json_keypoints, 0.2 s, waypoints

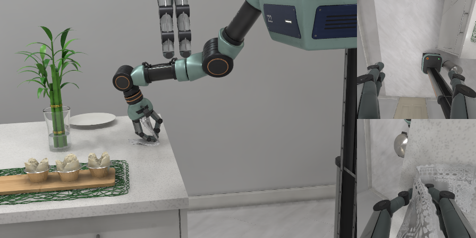R 400 -546 930, -36 -14 -92, 86 33 -39, 0, tips 0 -10 143, 12 6 145, -12 6 145. L 413 362 1343, 0 0 -100, 0 -100 0, 126, tips 0 75 145, 12 -74 147, -12 -74 147. Camera 485 1097 1415, -10 -96 -25, -99 12 -4
{"right": {"points": [443.7, -529.4, 1040.4, 391.7, -549.4, 933.6, 409.0, -542.9, 925.9], "thumb": [0.0, -10.1, 143.5], "index": [11.5, 5.9, 145.1], "middle": [-11.5, 6.0, 145.2]}, "left": {"points": [413.1, 361.7, 1462.7, 412.7, 288.7, 1342.7, 412.7, 434.8, 1342.7], "thumb": [0.0, 75.1, 145.4], "index": [11.5, -74.1, 146.5], "middle": [-11.5, -74.1, 146.5]}}

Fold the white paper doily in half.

{"right": {"points": [426.9, -536.3, 1045.4, 375.3, -555.9, 937.0, 411.5, -542.2, 924.9], "thumb": [0.0, -19.4, 145.5], "index": [11.5, 18.2, 146.6], "middle": [-11.5, 18.3, 146.7]}, "left": {"points": [411.7, 361.2, 1463.2, 411.4, 288.2, 1343.2, 411.3, 434.3, 1343.3]}}
